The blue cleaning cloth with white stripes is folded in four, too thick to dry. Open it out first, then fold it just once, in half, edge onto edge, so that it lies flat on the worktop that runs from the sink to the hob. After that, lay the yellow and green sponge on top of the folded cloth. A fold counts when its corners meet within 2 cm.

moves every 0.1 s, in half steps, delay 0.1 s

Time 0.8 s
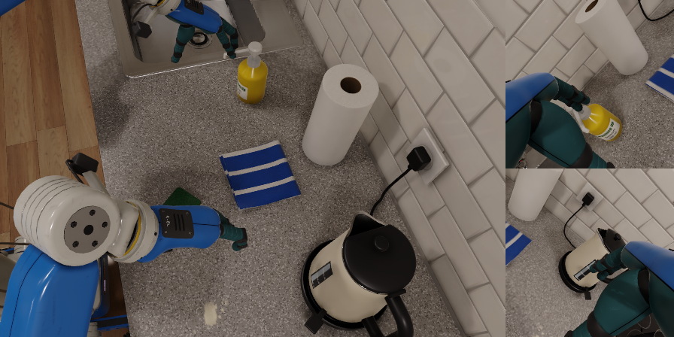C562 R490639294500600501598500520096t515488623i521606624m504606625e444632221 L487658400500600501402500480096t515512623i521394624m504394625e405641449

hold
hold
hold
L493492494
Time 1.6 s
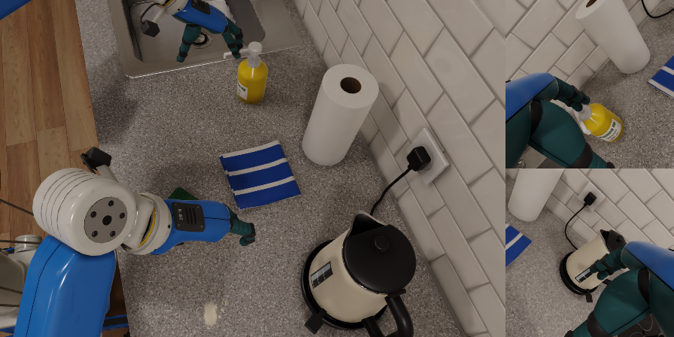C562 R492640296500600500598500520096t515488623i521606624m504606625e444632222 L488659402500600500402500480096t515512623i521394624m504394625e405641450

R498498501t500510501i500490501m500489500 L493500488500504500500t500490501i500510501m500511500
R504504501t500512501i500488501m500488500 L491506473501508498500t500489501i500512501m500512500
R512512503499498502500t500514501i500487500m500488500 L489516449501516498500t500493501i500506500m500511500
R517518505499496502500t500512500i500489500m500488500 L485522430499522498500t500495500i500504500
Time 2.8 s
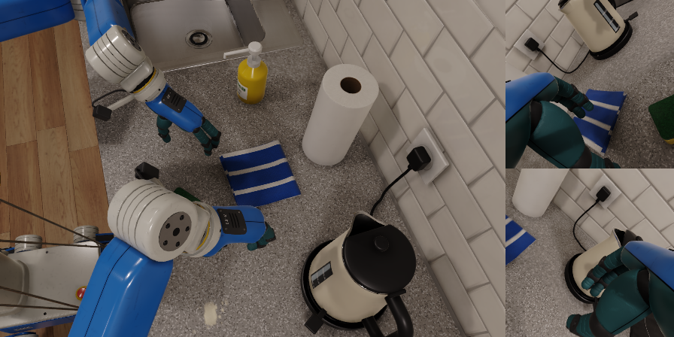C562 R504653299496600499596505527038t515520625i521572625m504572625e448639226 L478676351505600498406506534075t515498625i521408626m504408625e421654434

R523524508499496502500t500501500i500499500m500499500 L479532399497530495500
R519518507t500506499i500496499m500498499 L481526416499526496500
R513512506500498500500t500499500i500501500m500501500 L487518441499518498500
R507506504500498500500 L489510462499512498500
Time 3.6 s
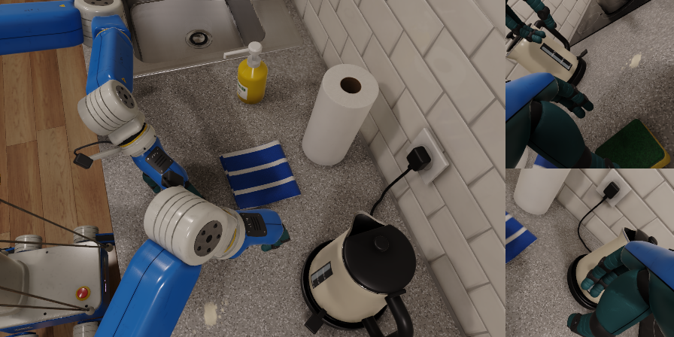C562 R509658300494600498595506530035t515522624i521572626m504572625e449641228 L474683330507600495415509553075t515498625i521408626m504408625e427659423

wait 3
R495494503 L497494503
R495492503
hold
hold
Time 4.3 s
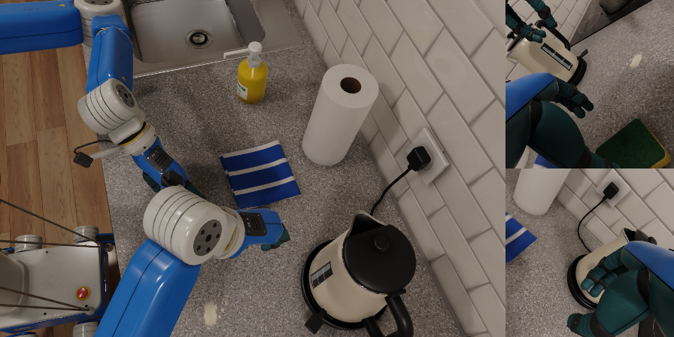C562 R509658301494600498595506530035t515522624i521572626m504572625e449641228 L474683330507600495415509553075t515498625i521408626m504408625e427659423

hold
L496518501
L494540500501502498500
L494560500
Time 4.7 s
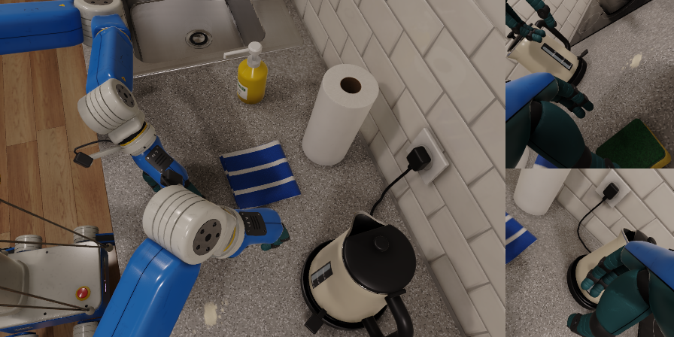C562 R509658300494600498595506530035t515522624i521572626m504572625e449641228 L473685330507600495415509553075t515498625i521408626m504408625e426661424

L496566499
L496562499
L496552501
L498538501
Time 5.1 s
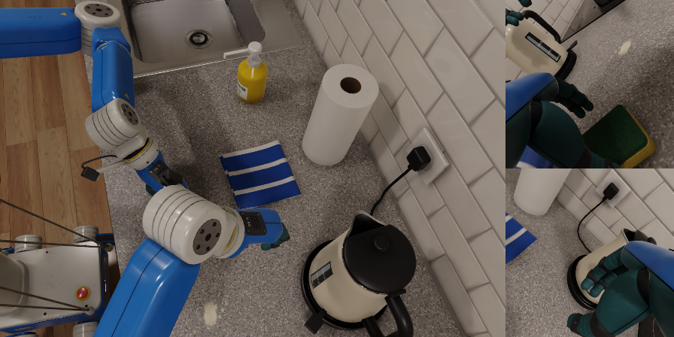C562 R509658301494600498595506530035t515522624i521572626m504572625e449641228 L473698330508600495416509553075t515498625i521408626m504408625e423668424

L498528501
L498512501
hold
L498498501
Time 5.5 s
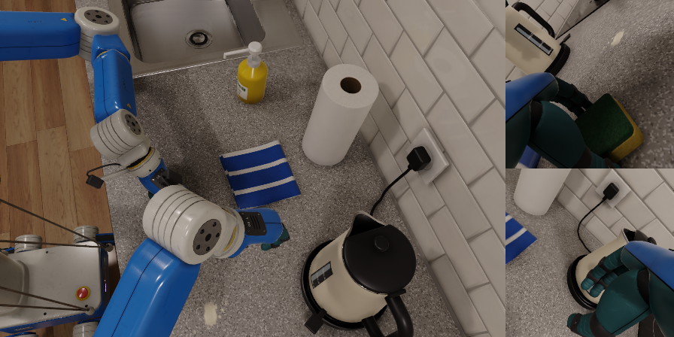C562 R509658301494600498595506530035t515522624i521572626m504572625e449641228 L473703330508600495416509553075t515498625i521408626m504408625e422671424

hold
hold
Lt500490500i500510500m500512500
hold
Lt500491500i500510500m500511500
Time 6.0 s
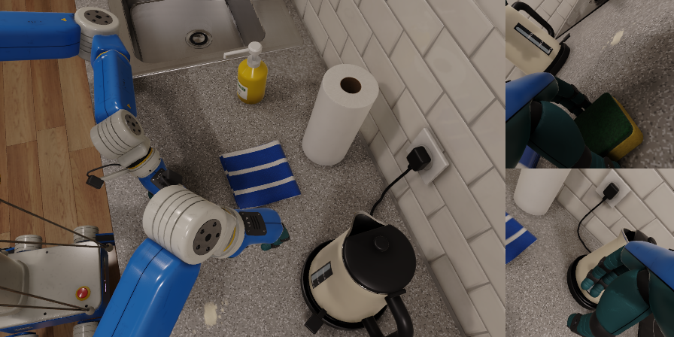C562 R509658301494600498595506530035t515522624i521572626m504572625e449641228 L473703330508600495416509553061t515492625i521416626m504417626e422671424

Lt500492500i500504500
Lt500498500i500504500
Lt500498500i500504500
Lt500497500
Lt500497500
hold
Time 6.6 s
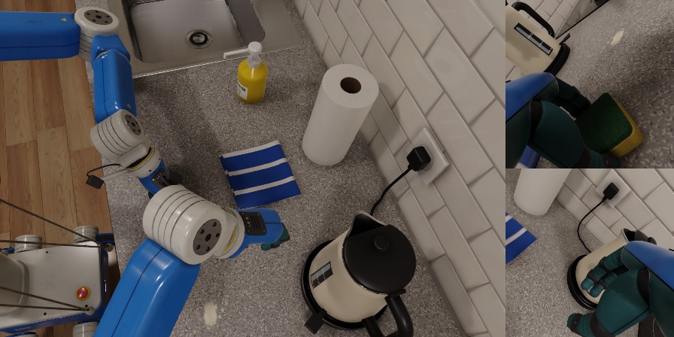C562 R509658301494600498595506530035t515522624i521572626m504572625e449641228 L473703330508600495416509553055t515491625i521420626m504421626e422671424

Lt500496499
hold
Lt500496500
Lt500494500
Li500504499m500502499
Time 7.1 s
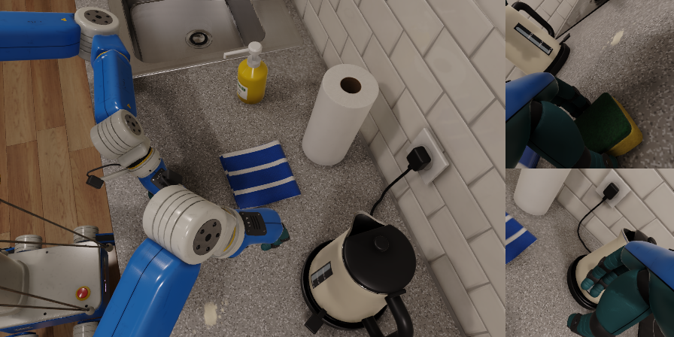C562 R509658301494600498595506530035t515522624i521572626m504572625e449641228 L473703330508600495416509553054t515490624i521420626m504421626e422671424

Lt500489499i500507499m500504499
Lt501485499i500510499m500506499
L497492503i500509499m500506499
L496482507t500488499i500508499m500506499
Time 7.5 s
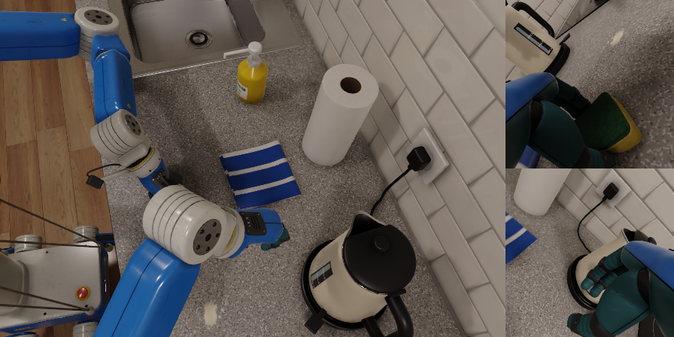C562 R509658301494600498595506530035t515522624i521572626m504572625e449641228 L473703330508600495416509553045t516484624i521425625m504423625e422671424

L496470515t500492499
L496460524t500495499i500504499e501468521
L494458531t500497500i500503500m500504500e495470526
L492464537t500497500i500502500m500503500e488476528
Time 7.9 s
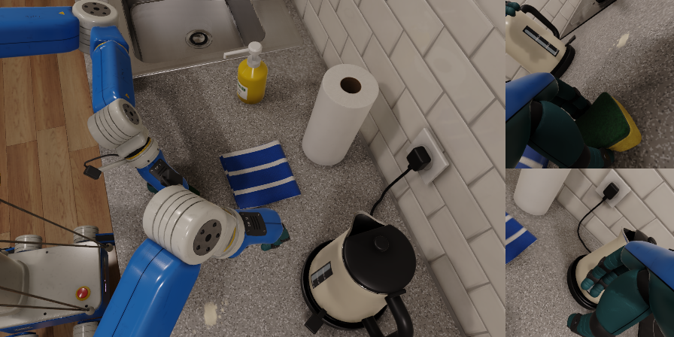C562 R509658301494600498595506530035t515522624i521572626m504572625e449641228 L473696334508600495416509553042t515483624i521426625m504425625e421666428

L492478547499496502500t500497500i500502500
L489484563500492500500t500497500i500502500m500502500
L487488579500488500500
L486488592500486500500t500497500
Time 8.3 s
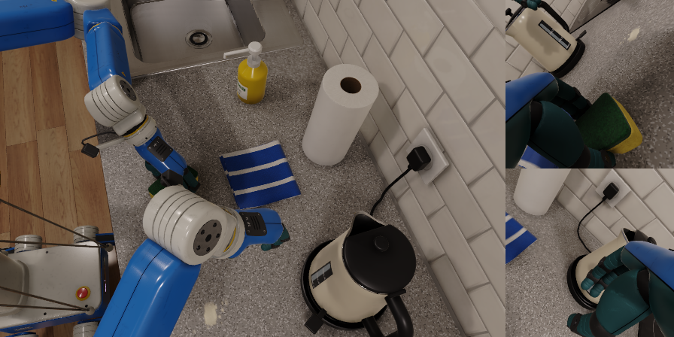C562 R509658300494600498595506530035t515522624i521572626m504572625e449641228 L471693346508600495413509549046t515486625i521425626m504425626e415663437

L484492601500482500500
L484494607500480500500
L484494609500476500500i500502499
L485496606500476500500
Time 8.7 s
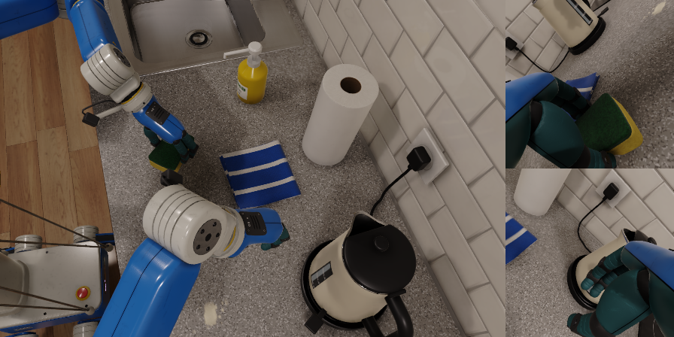C562 R509658301494600498595506530035t515522624i521572626m504572625e449641228 L468692367509600496407509537047t515487625i521425626m504425626e400660449

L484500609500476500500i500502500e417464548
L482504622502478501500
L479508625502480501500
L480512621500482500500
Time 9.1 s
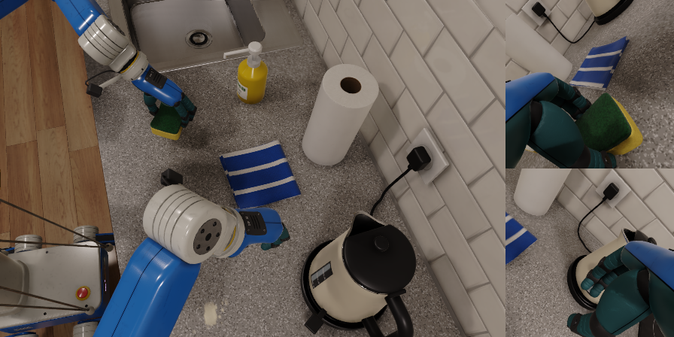C562 R509658301494600498595506530035t515522624i521572626m504572625e449641228 L465693390509600498403509522048t515487625i521424626m504425626e381652459

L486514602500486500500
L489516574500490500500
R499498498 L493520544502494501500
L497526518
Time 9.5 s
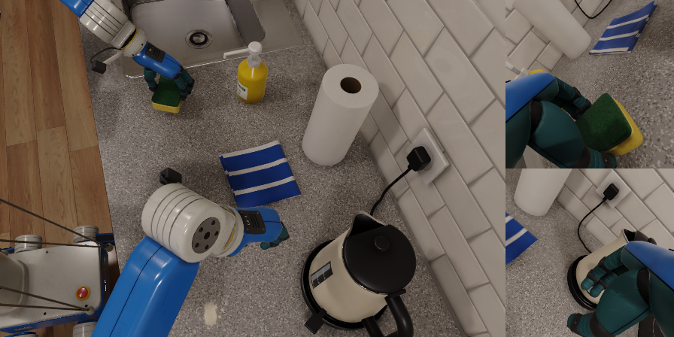C562 R509658301494600498595506530035t515522624i521572626m504572625e449641228 L463697407509600498402509515048t515487625i521424626m504425626e368645462

L499530504
L499528498
L499518498
L498506499
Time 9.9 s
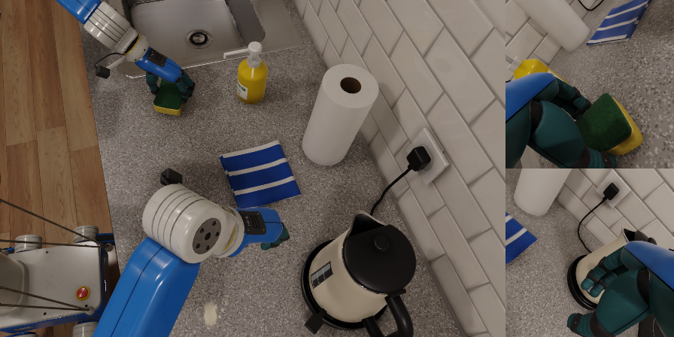C562 R509658301494600498595506530035t515522624i521572626m504572625e449641228 L463702407509600499401509514048t515487625i521424626m504425626e368648462

hold
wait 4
L499498496
hold
hold
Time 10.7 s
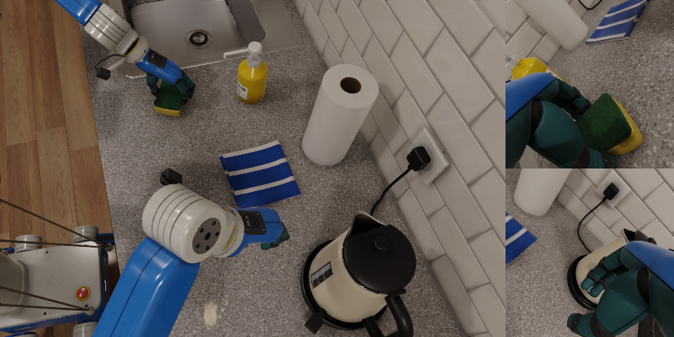C562 R509658301494600498595506530035t515522624i521572626m504572625e449641228 L463703407509600499401509514048t515487625i521424626m504425626e369649462

L498496499
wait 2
Lt500497500i500501500m500501500
Lt500501500i500496500m500495500
Lt500506500i500490500m500489500
Lt500507499i500489499m500488499
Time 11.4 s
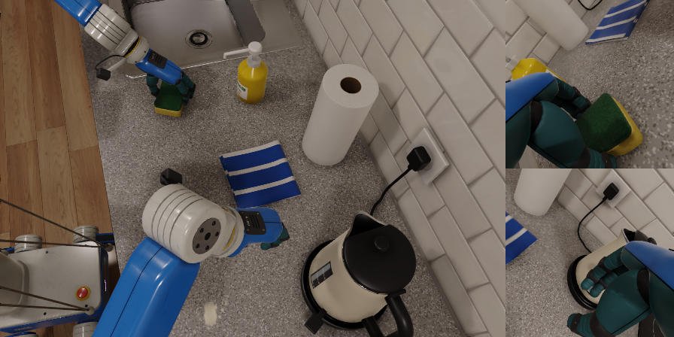C562 R509658301494600498595506530035t515522624i521572626m504572625e449641228 L463703407509600499401509514054t515489625i521421626m504421626e368649462

Lt501506499i500491499m500491499
Li500496499m500496499
Lt500501500i500499500m500499500
hold
R497500503 L498492499
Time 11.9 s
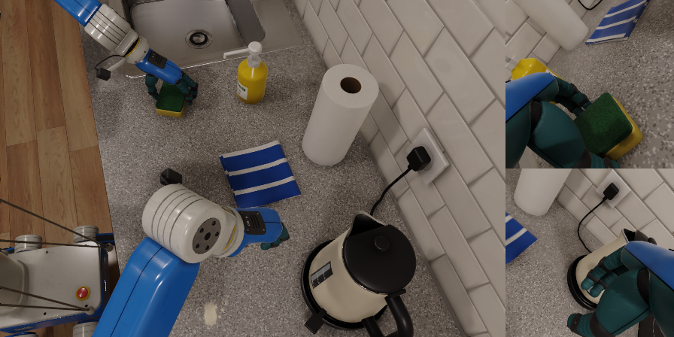C562 R509658301494600498595506530035t515522624i521572626m504572625e449641228 L463703407509600499401509514070t515496624i521411625m504410625e368649462

R497504512 L498484499
R494514530 L499470498
R493524552 L499456498
R490536576 L498446499
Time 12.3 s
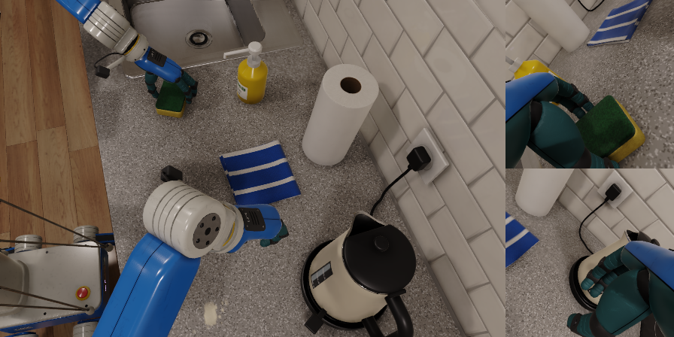C562 R509660305494600498595506530035t515522624i521571626m504572625e451642232 L463699407509600499401509515070t515496624i521411625m504411625e369646462

R490544593 L498446501
R488552607e535532580 L499452502498498501500
R488558617e534536592 L502456501499496502500
R486560623e530534599 L506458502499490502500
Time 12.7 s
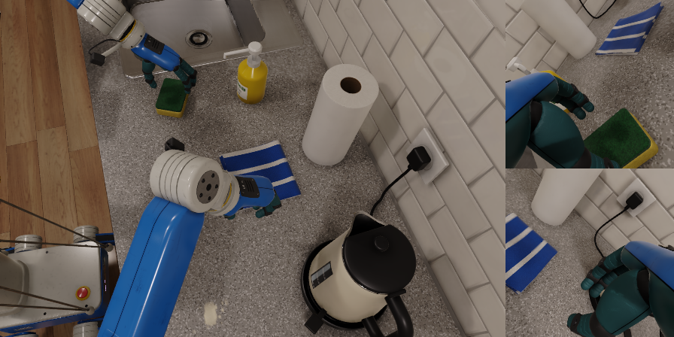C562 R507670324494600498595506530035t515522624i521571626m504572625e458648246 L463689407509600499401509513070t515496624i521411625m504411625e369641462

R486560623e523528599 L510460503501486504500
R486560623e517528602 L514460504500482506500
R488556615 L515462504500480506500
R488550602 L517464507500478506500
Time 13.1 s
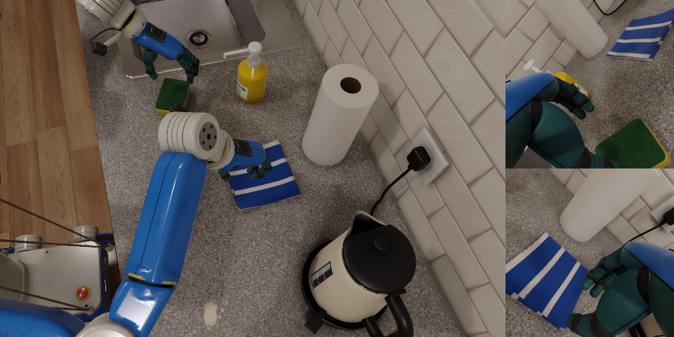C562 R505682349494600498595507530035t515522624i521571626m504572625e462653267 L466682408505600500400505503070t515496624i521411625m504411625e374641462

R489544588 L513470506500480506500
R492532568 L512476503500484506500
R494522546 L508482500501488504500
R496510524 L504486499
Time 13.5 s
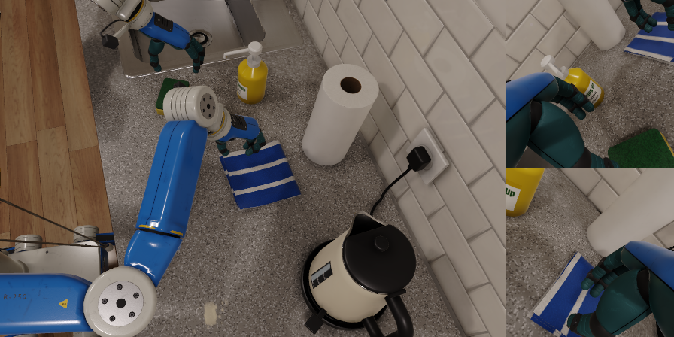C562 R504691366494600498595506530035t515522624i521571626m504572625e462655280 L469677410501600500400501491070t515496624i521411625m504411625e380641460

R496502507 L501492496500496500500
R498498499
hold
hold
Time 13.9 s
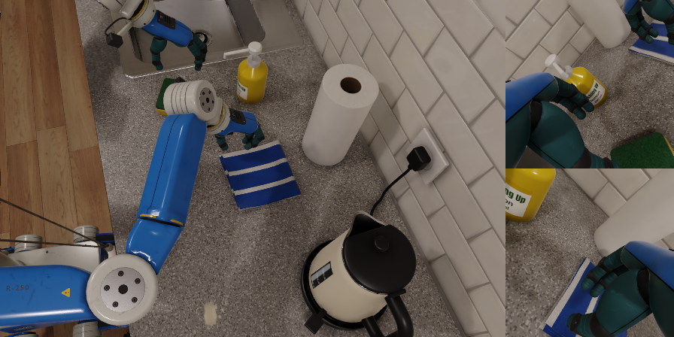C562 R503692369494600498595506530035t515522624i521571626m504572625e462655281 L469676410500600500401500488070t515496624i521411625m504411625e381641460

hold
hold
R500496494
hold
hold
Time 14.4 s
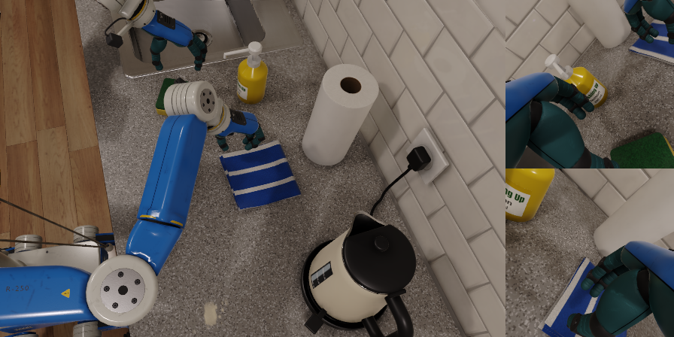C562 R504692368494600498595506530035t515522624i521571626m504572625e462655281 L469676410500600500401500488070t515496624i521411625m504411625e381641460

hold
R498510499 L501496496500498500500t500493500i500507500m500506500
R498524501e494522507 L503498495499496502500t500487500i500513500m500512500
R499538502500502500500 L510498492499492502500t500488500i500512500m500512500
R501544502500504500500 L515498490501490502500t500489500i500511500m500512500
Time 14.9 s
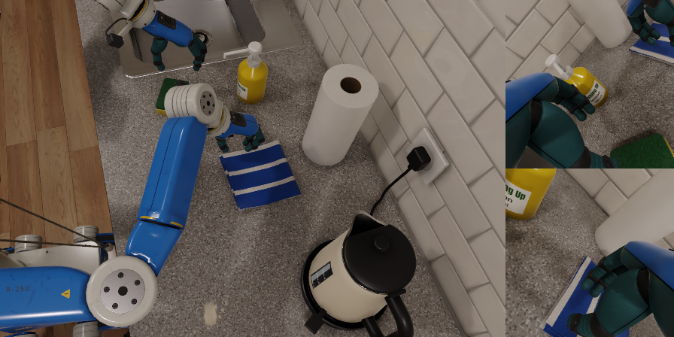C562 R504695368494600498595506530035t515522624i521571626m504572625e461657281 L470676409500600499401500487058t515490624i521418625m504416625e382641460

R499540502 L518498488501488504500t500497500i500505500m500505500
R500530500 L520498489499486504500t500498500i500504500m500504500
R499518498 L518498486499486502500t500497500
R499512498 L516498488499488502500t500499500
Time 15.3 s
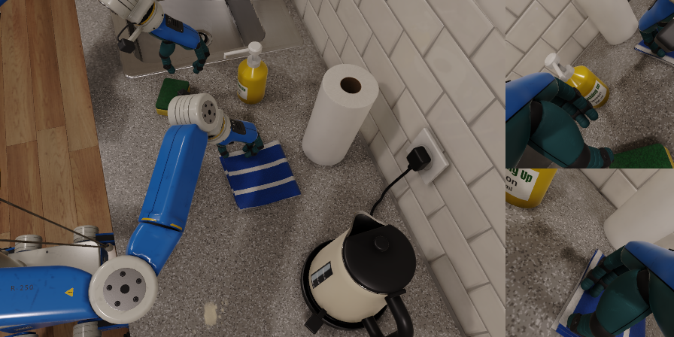C562 R504703369494600498596506528035t515522624i521571626m504572625e460661282 L473676408497600499402497479039t515481624i521427625m504427625e388643458

R497510497 L511496490499492502500t500494499i500505499m500503499
R497512497 L510496494499494502500t500498500i500501500m500501500
Ri500501500 Li500499500
Lm500499500
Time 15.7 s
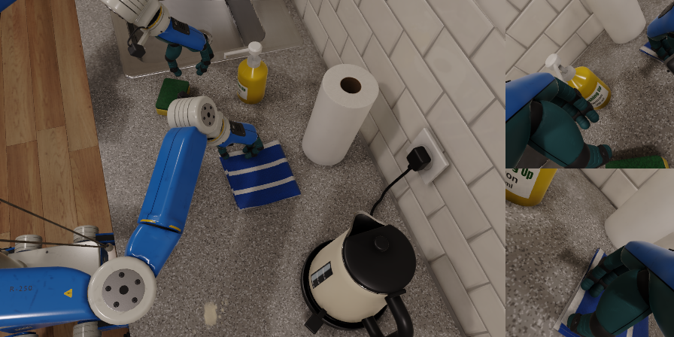C562 R504704369495600499596505528035t515522624i521571625m504572625e460661282 L476676406496600498404496472032t515477624i521431625m504429625e394644455

R499510496
hold
L501498498
Ri501501501m500500501
Ri501502501
L503500497
hold
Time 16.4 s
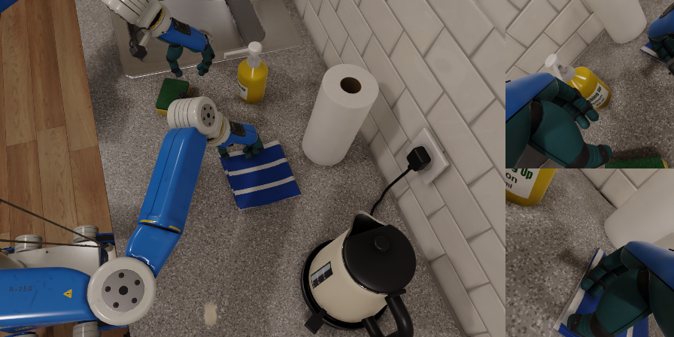C562 R504704369496600499596505528034t515522624i521571625m504571625e460661282 L476676406496600498404496472034t515478624i521429625m504428625e394644455

Rm500501500
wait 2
R497502497
R497496497
R499498498i500502500
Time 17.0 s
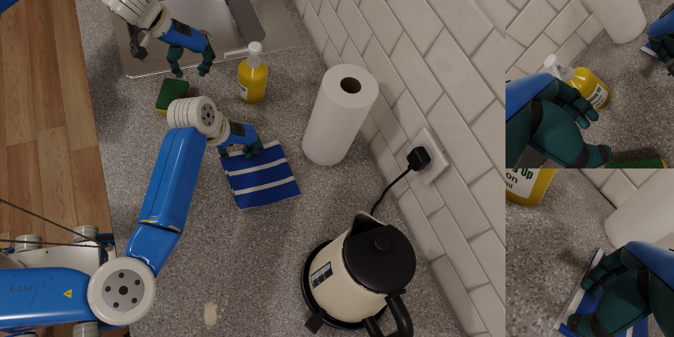C562 R504703369495600499596505528035t515522624i521572626m504572625e460661282 L477676406496600498404496472034t515478624i521429625m504428625e394644455

R499502498
hold
hold
hold
